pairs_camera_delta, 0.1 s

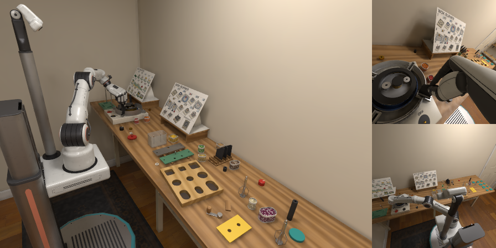R -527 -162 1736, 5 84 55, 97 9 -23, 0, tips 22 56 176, 23 78 178, 9 64 89, -15 61 79, -31 59 73. Base. Camera 748, 5 -91 -41

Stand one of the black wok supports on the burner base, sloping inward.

position x=-2 y=-1 z=+0 rotation rx=-0.1 ry=+0.0 rz=+0.0 thumb thumb_x=+2 thumb_y=+29 thumb_z=-12 index index_x=+5 index_y=-30 index_z=-14 middle middle_x=+0 middle_y=+0 middle_z=+0 ring ring_x=+0 ring_y=+0 ring_z=+0 little little_x=+1 little_y=+0 little_z=+1 | base forward=+0 left=+0 turn_left=+0.0
